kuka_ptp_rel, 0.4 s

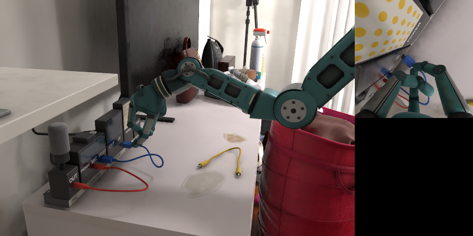R joints 43 29 80 -154 53 -18, 561 -344 55, 38 -2 -92, -83 43 -35, 13, tips 0 29 105, 6 4 149, -7 4 149. Torso joints 617. Base. Camera 688 456 405, -28 -90 -33, -96 30 0

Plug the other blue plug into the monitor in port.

PTP_REL {A1 -0.19, A2 1.46, A3 -2.73, A4 0.21, A5 -1.16, A6 -0.46}
GRIP(0.3)
